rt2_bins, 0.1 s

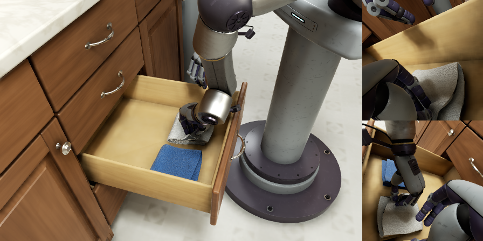R 319 -57 523, 0 1 -100, 90 45 0, 30, tips 16 28 137, 25 74 138, 5 75 137, -14 76 134. L 390 43 404, 1 -6 -100, -23 97 -6, 1, tips 17 -42 134, 23 -59 136, 5 -59 137, -12 -58 134. Camera 559 676 1097, -14 -70 -70, -97 23 -4

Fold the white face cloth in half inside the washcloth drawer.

0 129 133 125 128 128 124 183 128 128 128 128 128 128 128 128 128 128 128 128 132 120 134 127 129 122 255 128 127 127 128 129 128 128 129 128 128 128 128
